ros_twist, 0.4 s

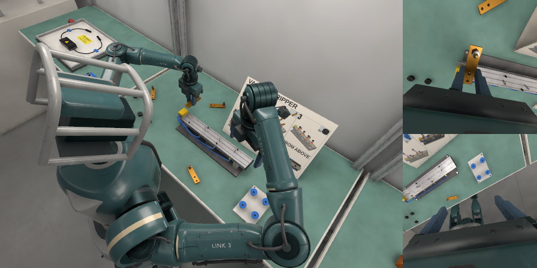R 393 -138 364, 0 0 -100, 0 -100 0, 110. L 441 313 144, 1 -1 -100, 32 -95 1, 23. Base. Camera 97 -398 923, 30 53 -80, 87 -49 0

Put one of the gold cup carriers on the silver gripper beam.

right_twist: {linear: {x: 0.000, y: 0.000, z: 0.000}, angular: {x: 0.00, y: 0.00, z: 0.00}}
right_gripper: {position: 0.110}
left_twist: {linear: {x: -0.044, y: -0.103, z: -0.057}, angular: {x: 0.01, y: -0.01, z: -0.02}}
left_gripper: {position: 0.000}
cmd_vel: {linear: {x: 0.000, y: 0.000}, angular: {z: 0.000}}
